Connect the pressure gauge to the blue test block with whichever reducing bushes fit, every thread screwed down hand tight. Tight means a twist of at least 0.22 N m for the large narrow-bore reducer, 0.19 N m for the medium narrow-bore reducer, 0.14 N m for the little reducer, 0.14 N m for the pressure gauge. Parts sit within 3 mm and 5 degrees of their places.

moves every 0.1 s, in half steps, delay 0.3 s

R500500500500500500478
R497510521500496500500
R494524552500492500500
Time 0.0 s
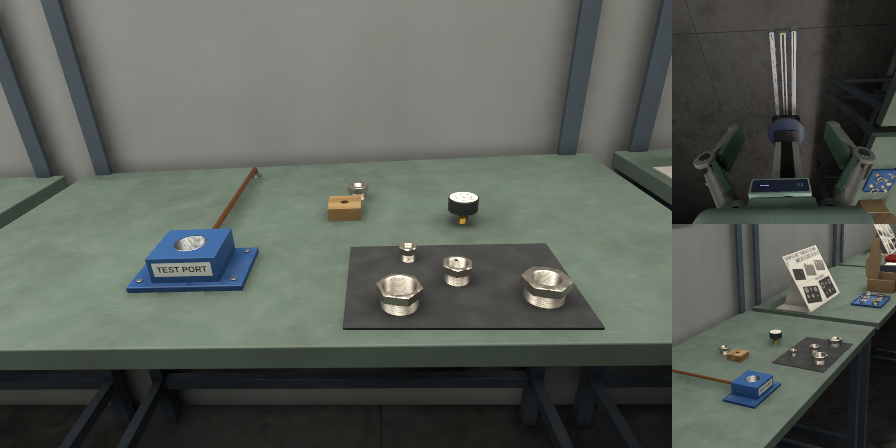C526 R570516241500600500506500600096e593469240

R491540590500486500500
R488552617500482500500
R486556633500478500500
R485560638500476500500
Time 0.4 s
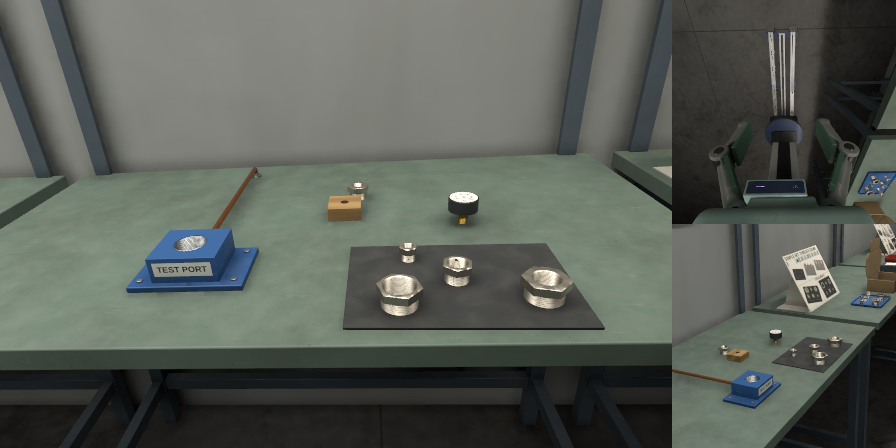C526 R570518247500600500503500600074e593471243

R486560640500476500500
R485562638501478502500
R485560638503478501500
R485560638503478501500
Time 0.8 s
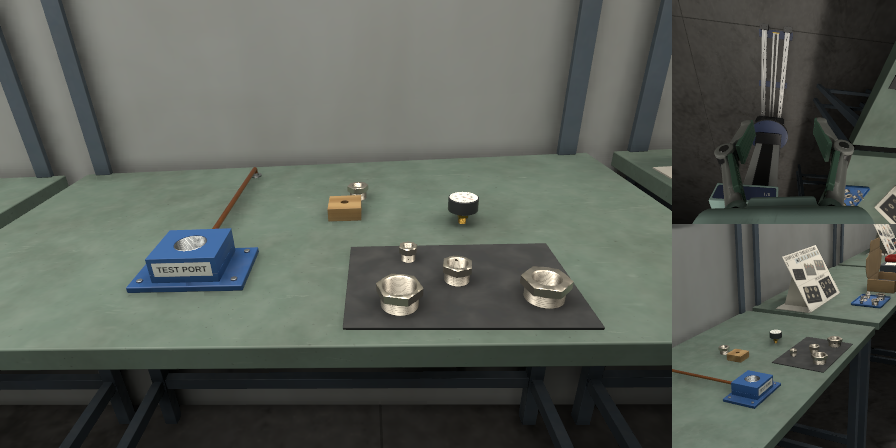C526 R568528269500600499490501599074e591479262

R485560638502478499500
R486562640500478500500
R485560638500478500500
R487560637501476502500
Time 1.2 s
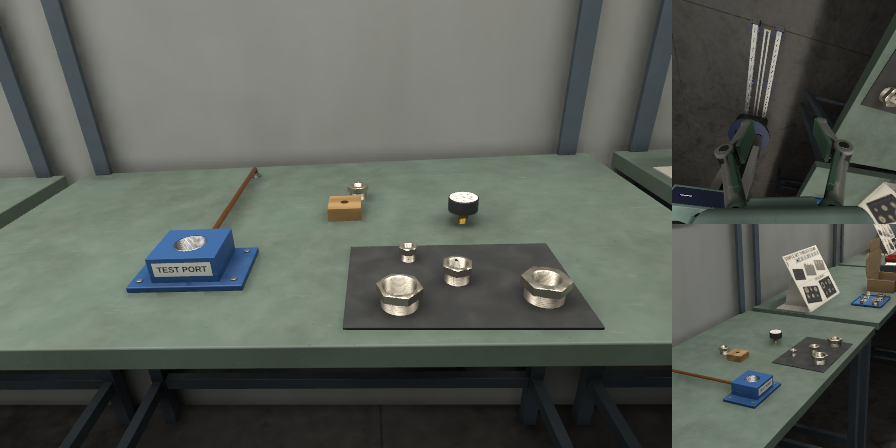C526 R565539294500600500476500597074e588488283

R487560637501476502500
R486562640501478502500
R486560640502478499500
R485560638502478499500
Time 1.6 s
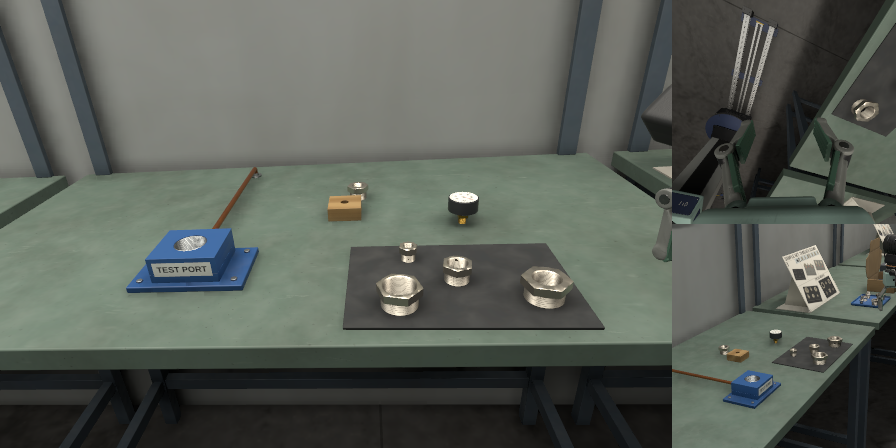C526 R563550318500600499463501593074e585497305

R485560638502478499500
R485562638501476502500
R488560629501476502500
R490554613501476502500
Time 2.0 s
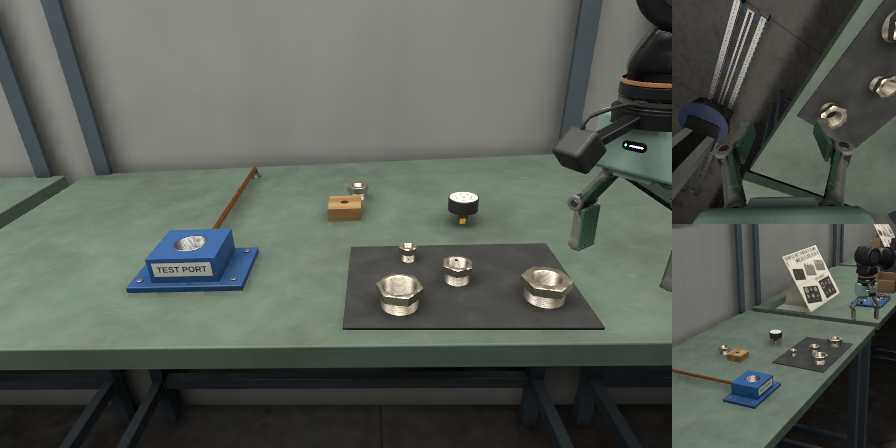C526 R561560343500600500450501587074e582506327

R493540579500482500500
R496522544
hold
hold
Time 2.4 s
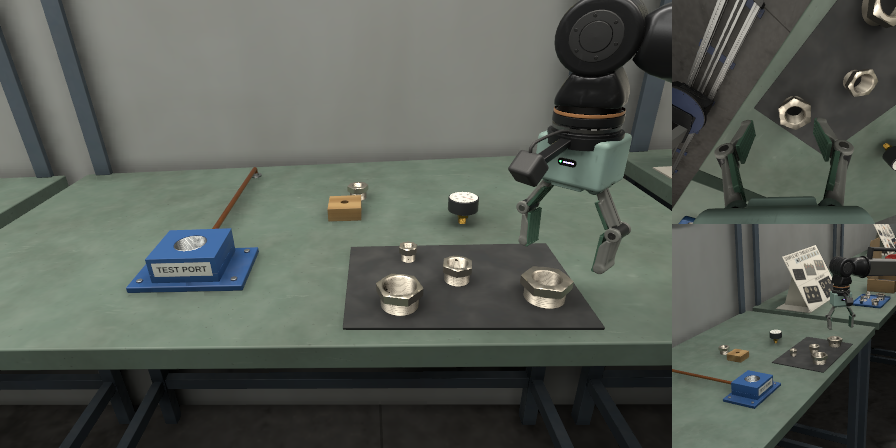C526 R559569362500600500440500580074e579516348

hold
hold
hold
hold
hold
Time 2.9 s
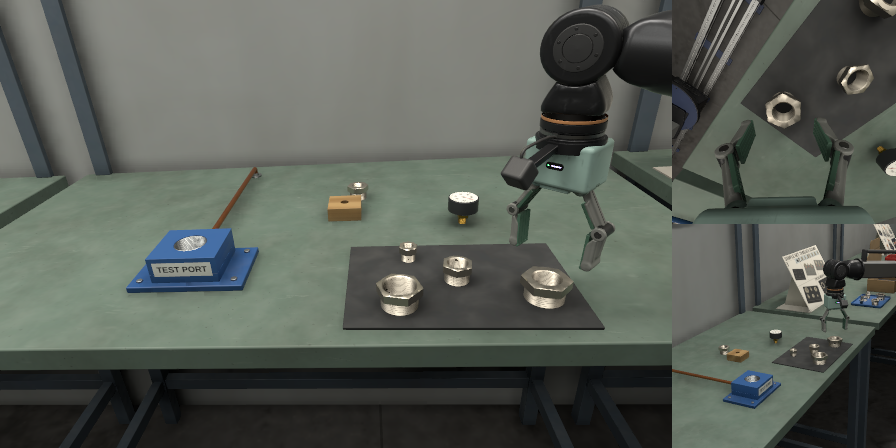C526 R559572368500600499436501577074e578518353

R498522497501498502500
R497544495503496501500
R497558495
R498554497
R499536498
hold
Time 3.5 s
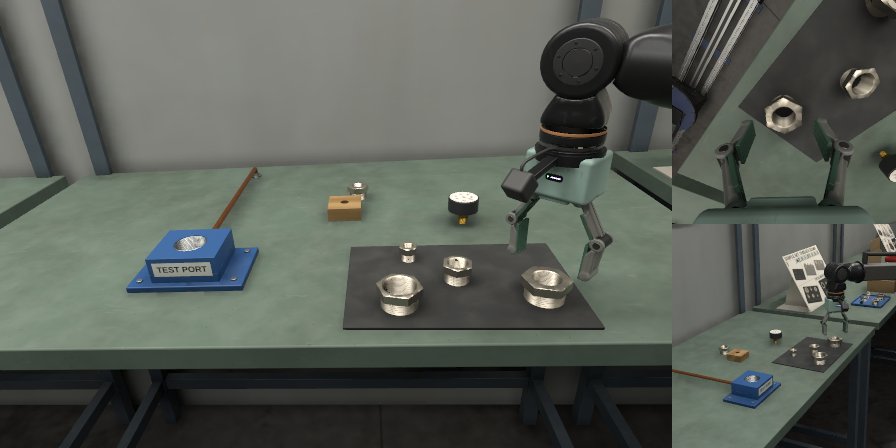C526 R558577367500600500435500576074e578521353

hold
R500500500500500500460
R500500500500500500460
R500500500500500500460
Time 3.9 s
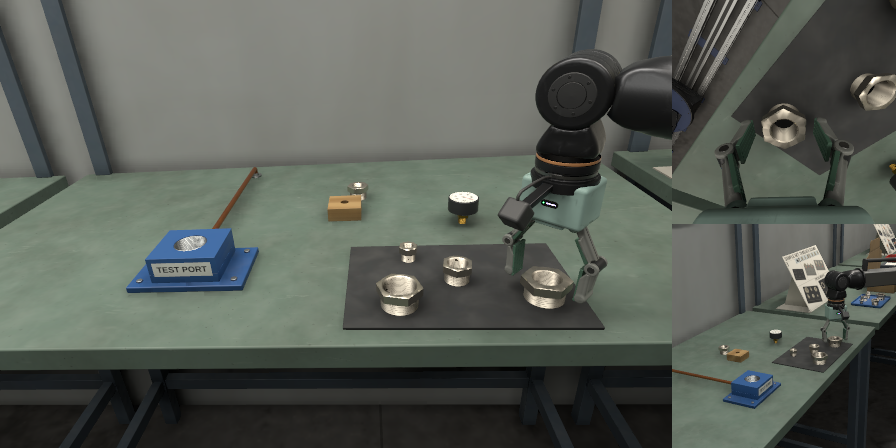C526 R558583367500600501435499576074e578527352

R500500500500500500460
R500500500500500500490
R500500500500500500490
R500500500500500500490
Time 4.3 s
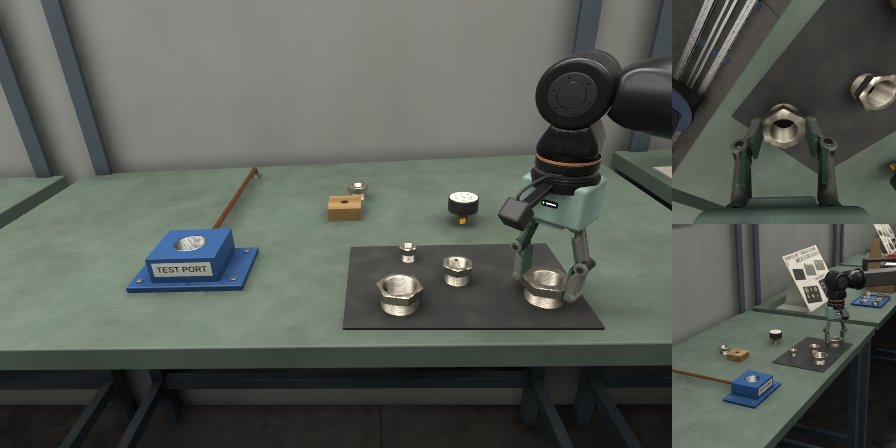C526 R558583367500600501435499576052e578527352

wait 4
R500472500
R500442500
R500416500
R500414500
R500440500
hold
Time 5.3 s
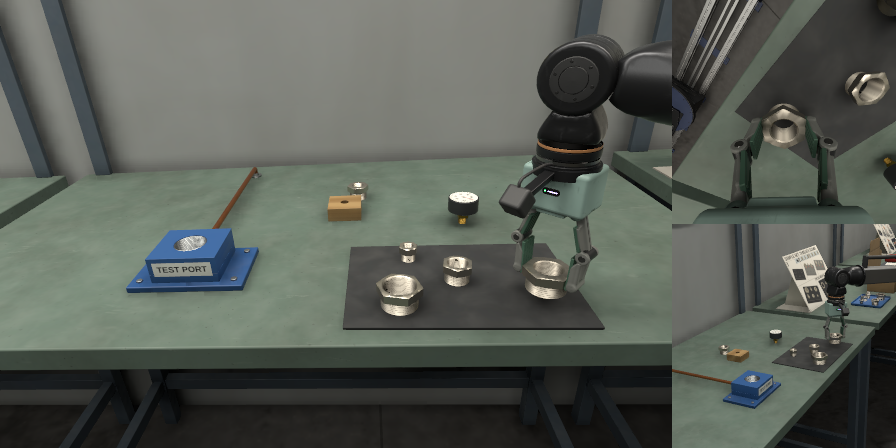C526 R558577367500600501435499576052e578524352

hold
hold
R500498500
B504500500
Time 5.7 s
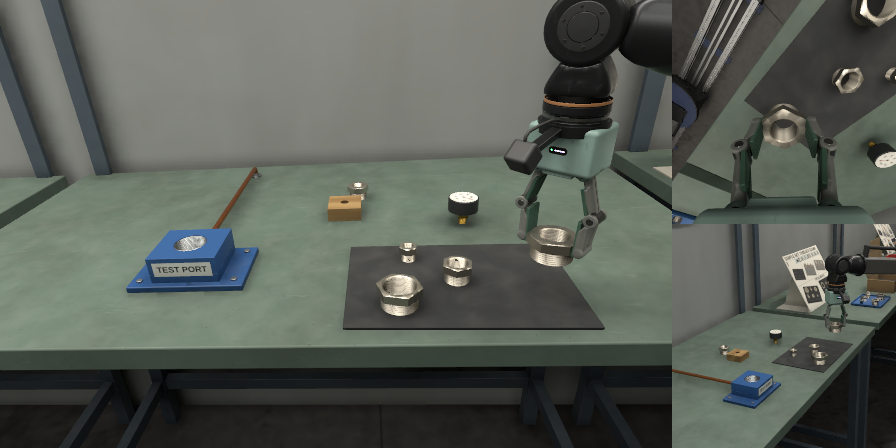C526 R558568367500600501435499576052e578514352

B510500500
B519500500
B526500500
B534500500
B540500500
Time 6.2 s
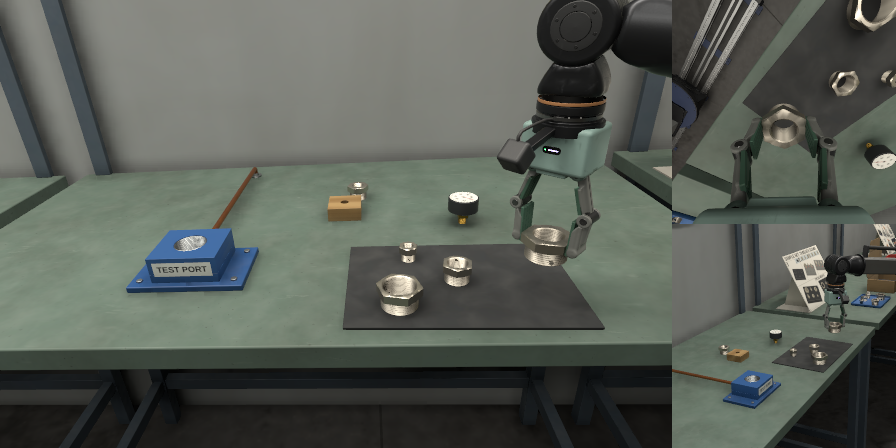C526 R555568367500600501435499576052e576514352

B547500500
B552500499
B558500499
B562500500
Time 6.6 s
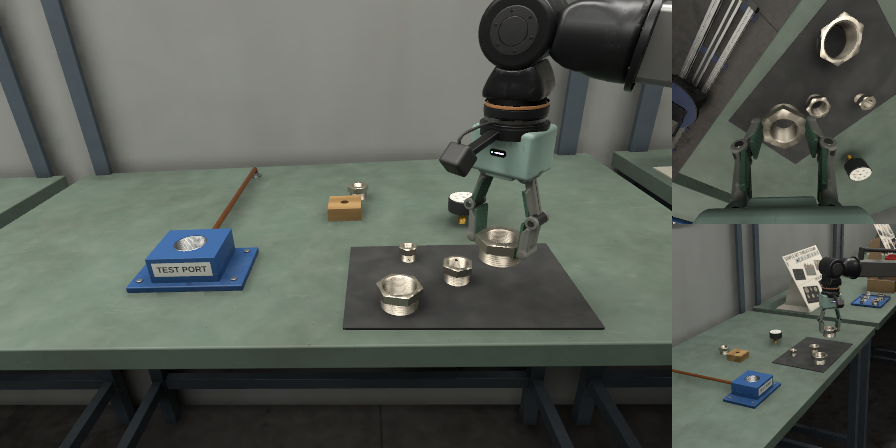C526 R543567368500600501435499576052e563514353

B566500500
B569500500
B572500499
B573500499
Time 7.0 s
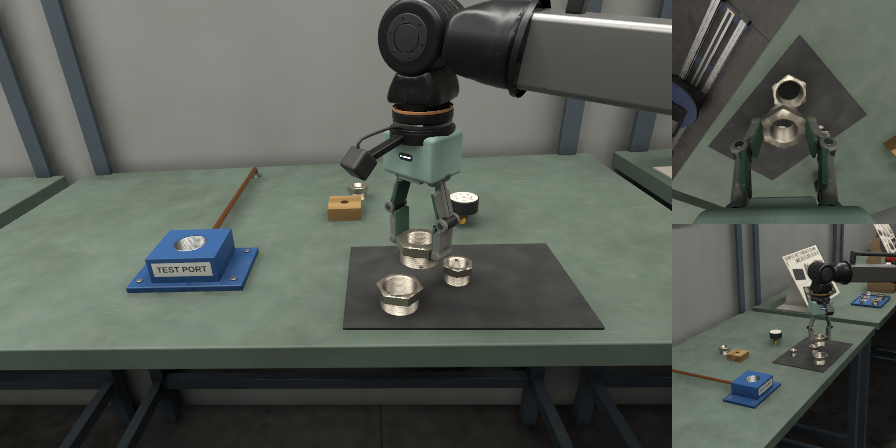C526 R516568370500600501435499576052e539514355

B573500500
B573500500
B573500500
B571501499
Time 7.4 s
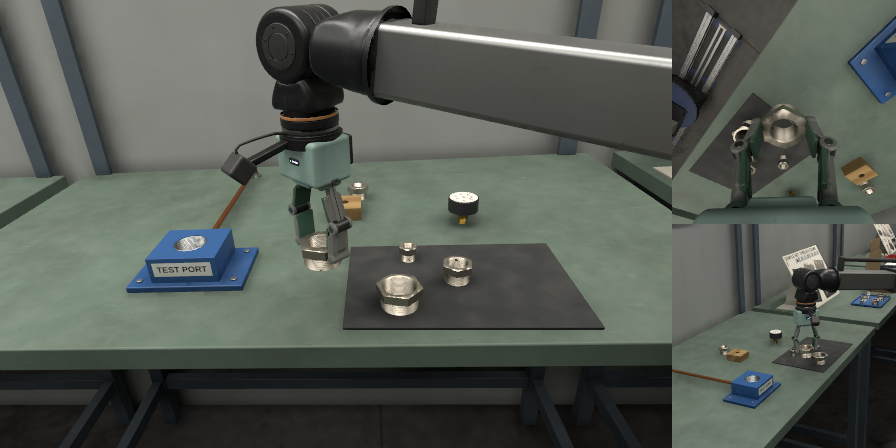C526 R485568372500600501435500576052e509514357

B568501499
B564500500
B560500500
B556500500
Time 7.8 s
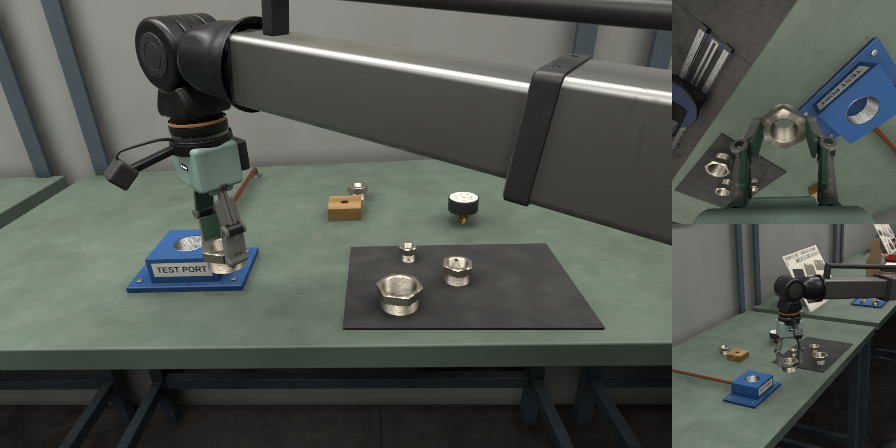C526 R455568374500600501435500576052e478514358

B551500499
B544500500
B537500500
B531500500
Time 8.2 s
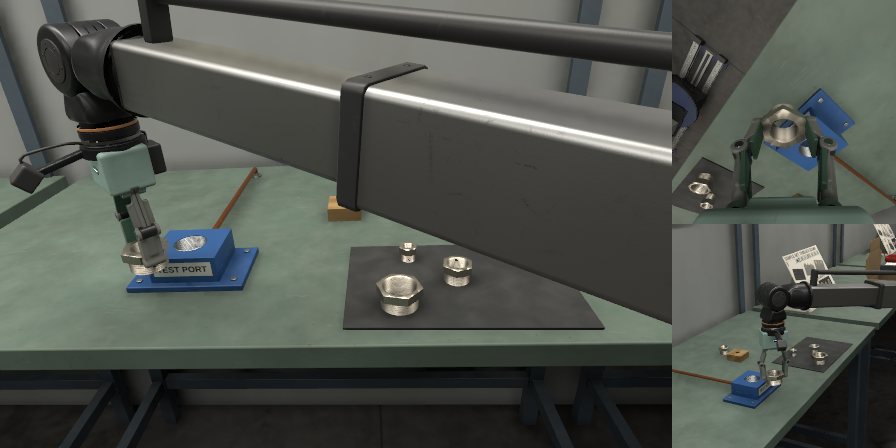C526 R430568376500600501435500576052e453514360

B524500500
B516500500
B508500500
hold
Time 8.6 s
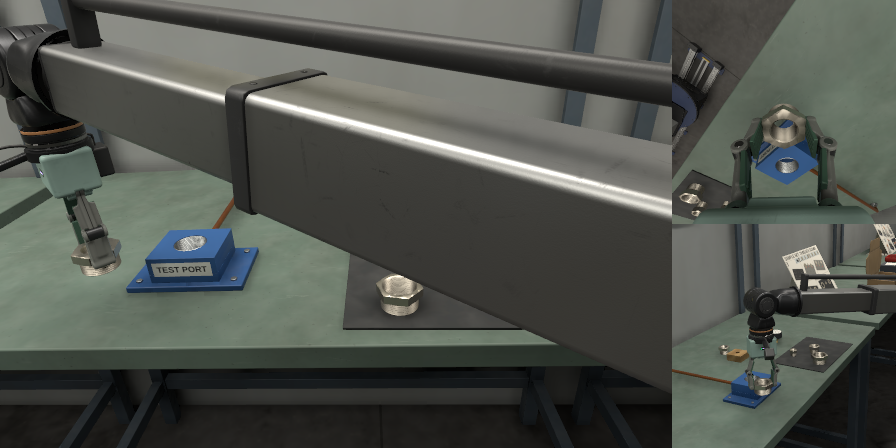C526 R415568377500600501435500576052e436514362

hold
hold
hold
R504498502500496500500
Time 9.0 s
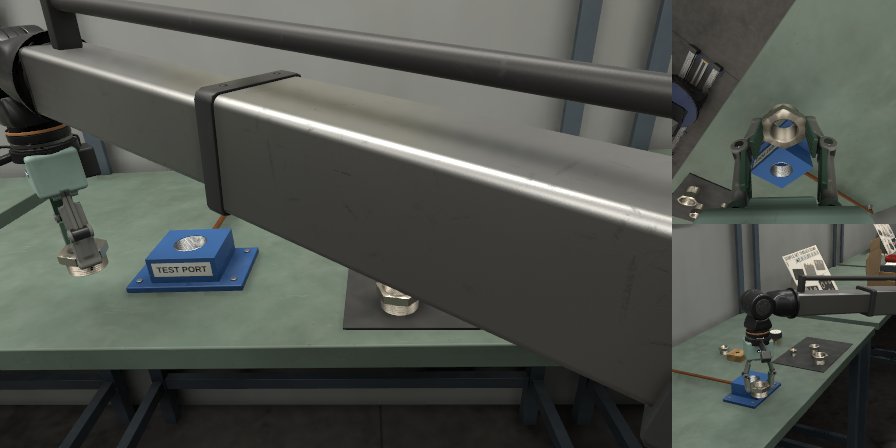C526 R412568377500600501435500576052e432514362

R520494515500474500500
R543490531500446500500
R564484548500418500500
R577482556500402500500
R582482560500394500500
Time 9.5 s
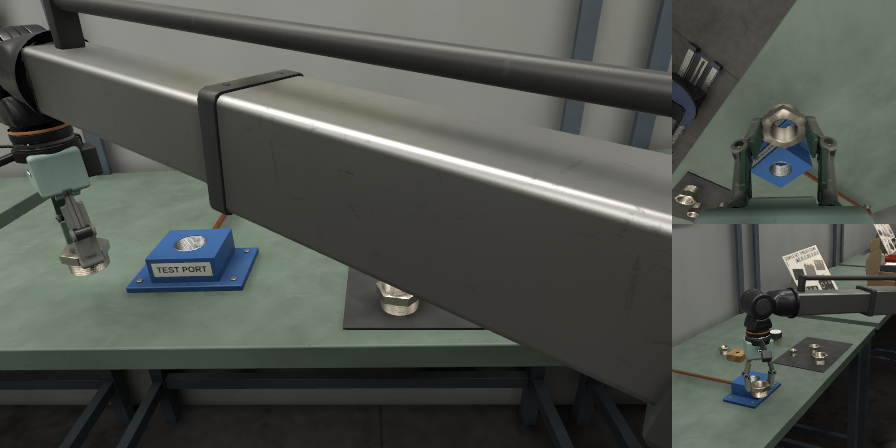C526 R413568378500600501432499574052e433514362

R584486564500394500500
R583498562500404500500
R576508555502418499500
R552510537502448499500
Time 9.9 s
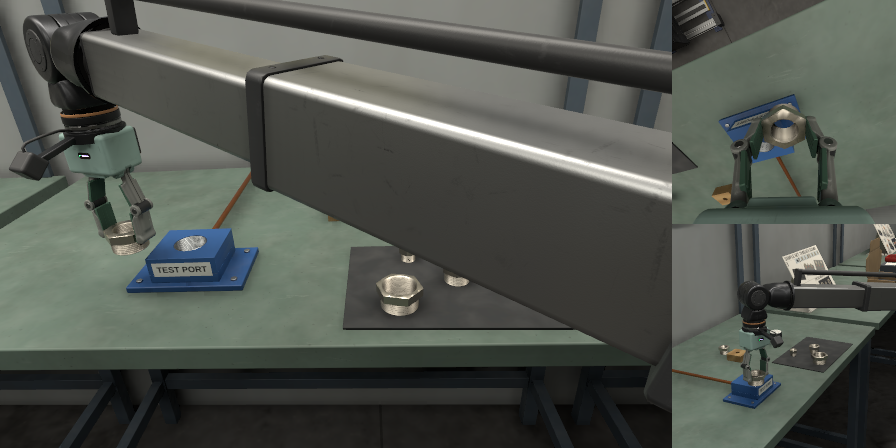C526 R425565387500600500404499528052e444512370

R524504518502474499500
hold
R500498500
hold
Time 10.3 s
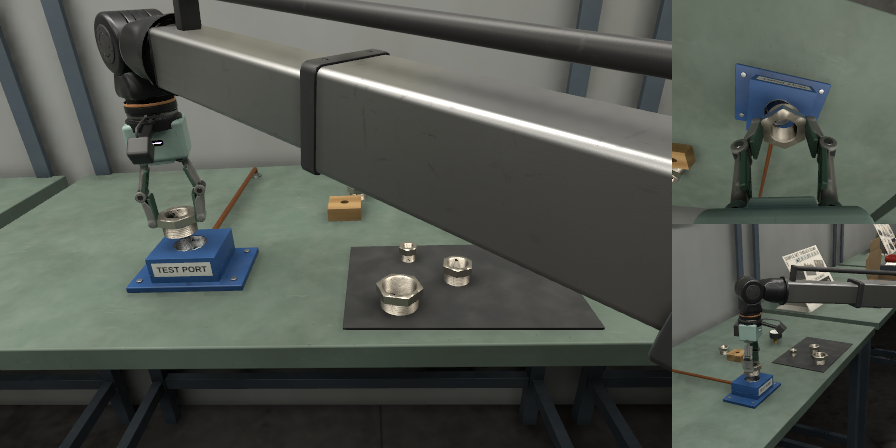C526 R438566396499600500402500478052e456512378

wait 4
R502512499
R503526498
R504532499497500499500
R503528501
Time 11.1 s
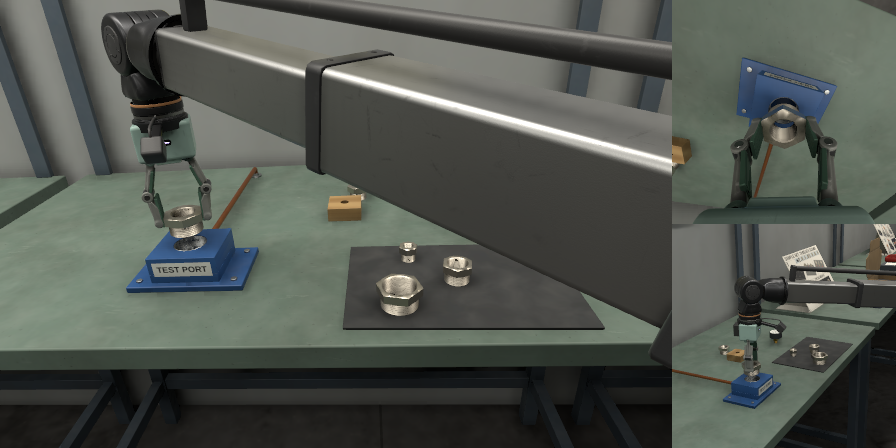C526 R439566397500600501403500475052e457512379

hold
hold
hold
R499496498
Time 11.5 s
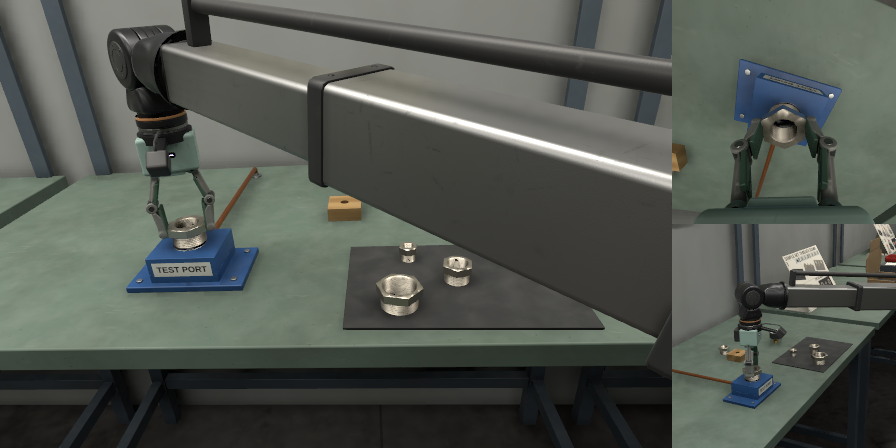C526 R440571397500600500403500475052e457517379

R499490498
R500488500
hold
hold
hold
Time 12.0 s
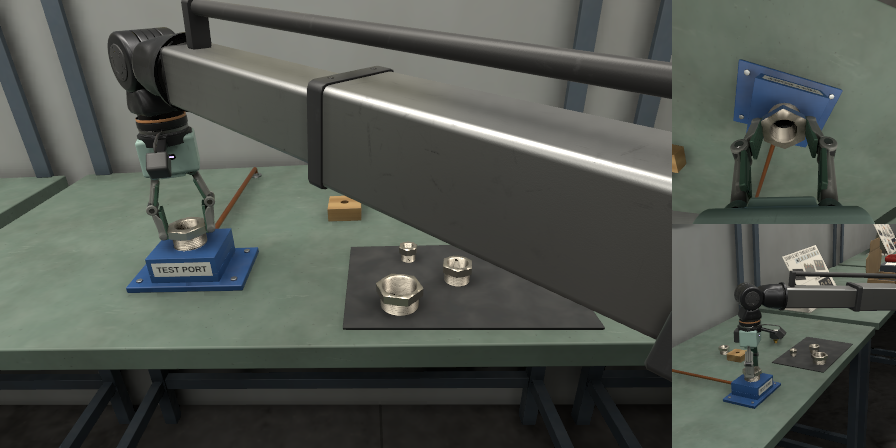C526 R439571397500600500403500475052e457517379

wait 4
R499502498
R499504498
R499508498
R500508500
R500506500
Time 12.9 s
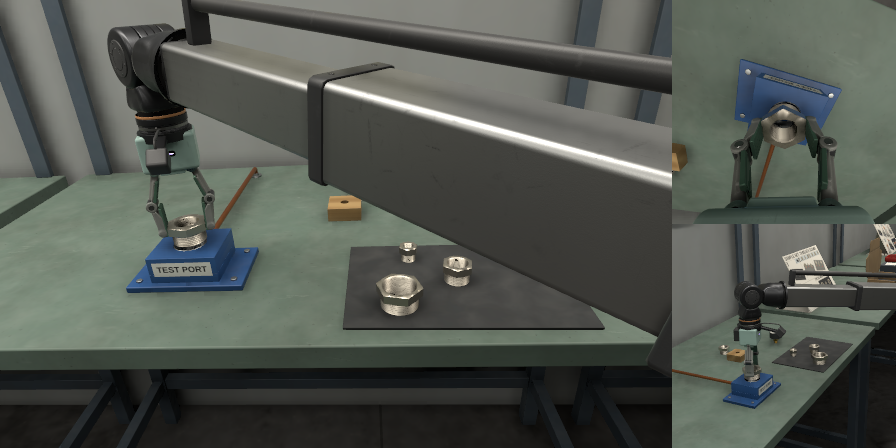C526 R439570397500600500403500475052e457516379

hold
hold
hold
R500504500
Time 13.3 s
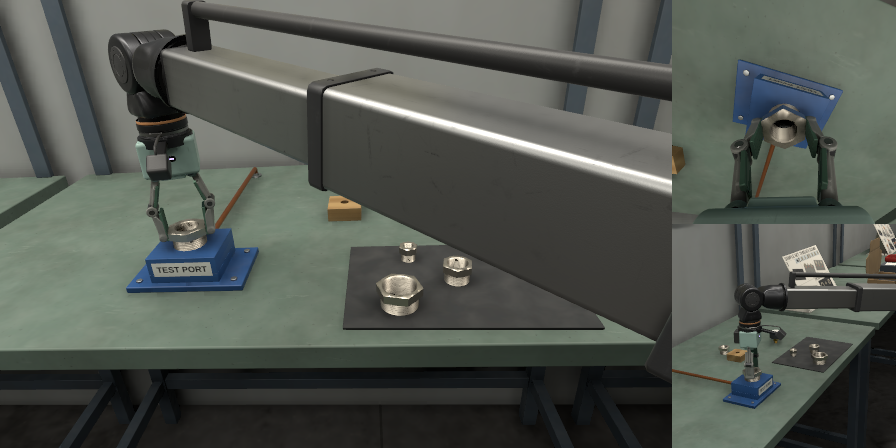C526 R439572397500600500403500475052e457518379

R502510499
hold
R500504500500508500500
R500502500499548498500
R500502500499594498500
